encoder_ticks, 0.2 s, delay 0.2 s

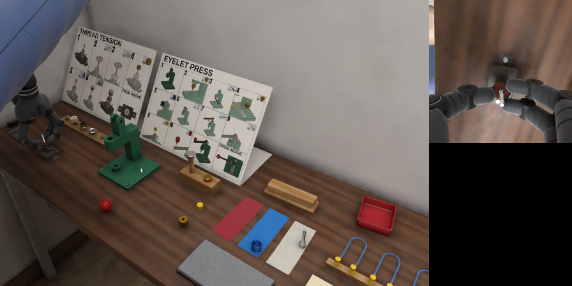R joints 113 -15 -117 102 -54 15 -162, 536 305 45, 0 0 -100, 99 14 0, 11, tips 0 -19 158, 15 17 160, -15 12 160. Torso joints 633. Base. Camera 103 -750 763, 63 51 -58, 63 -78 0
3335,1879,721,3208,1433,2223,209,11,0,-19,158,15,17,160,-15,12,160,633,0,0,2048

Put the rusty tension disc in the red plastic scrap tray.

3337,1879,723,3208,1432,2225,210,8,0,-18,158,15,15,159,-15,10,159,633,0,0,2048
